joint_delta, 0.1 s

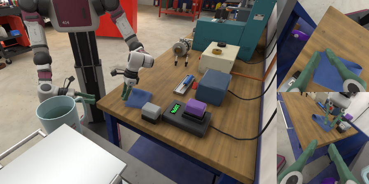R joints 28 -2 43 -107 75 -120, 457 55 935, 1 93 -37, 97 8 21, 34. L joints 24 27 78 -136 97 -81, 463 221 933, 8 -29 -95, -100 -8 -6, 16. Torso joints 875. Camera 1132 157 1453, -79 16 -59, 20 98 0

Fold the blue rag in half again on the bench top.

R500500501500501500500 L545483424476531382500
